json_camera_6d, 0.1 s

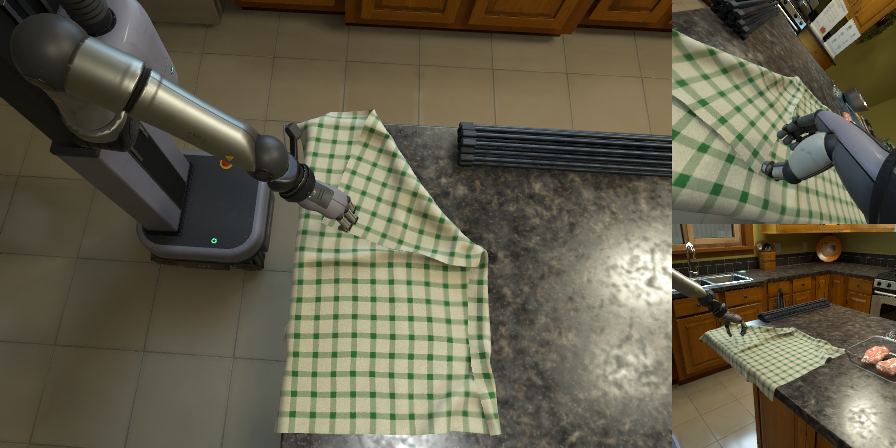R -5 -22 858, 4 31 95, 93 34 -15, 36, tips 13 15 104, 18 64 105, 4 64 105, -10 64 102. Camera 1767, 0 -33 -95
{"arm": {"position": [-0.005, -0.022, 0.858], "rotation": [0.372, -0.887, 0.275, 0.928, 0.342, -0.151], "gripper": 0.036, "thumb": [0.013, 0.015, 0.104], "index": [0.018, 0.064, 0.105], "middle": [0.004, 0.064, 0.105], "ring": [-0.010, 0.064, 0.102]}}

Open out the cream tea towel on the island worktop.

{"arm": {"position": [-0.003, -0.020, 0.873], "rotation": [0.404, -0.877, 0.262, 0.914, 0.374, -0.158], "gripper": 0.036, "thumb": [0.012, 0.015, 0.104], "index": [0.018, 0.063, 0.106], "middle": [0.004, 0.064, 0.105], "ring": [-0.010, 0.064, 0.102]}}
